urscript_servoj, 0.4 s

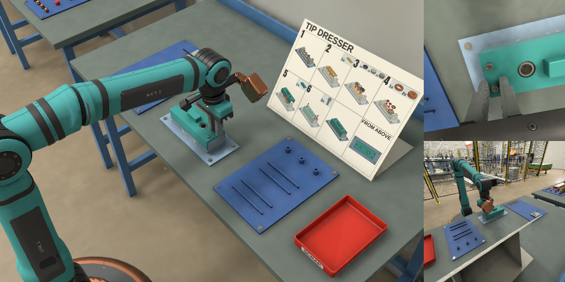R joints 20 -1 105 0 77 0, 601 -200 75, 0 0 -100, 35 94 0, 17. Camera -177 -740 1018, 56 40 -72, 52 -85 -7
servoj([0.3529, -0.0234, 1.8309, -0.0029, 1.3357, 0.0030])
rq_move(217)

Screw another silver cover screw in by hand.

servoj([0.3550, -0.0142, 1.8219, -0.0022, 1.3372, 0.0007])
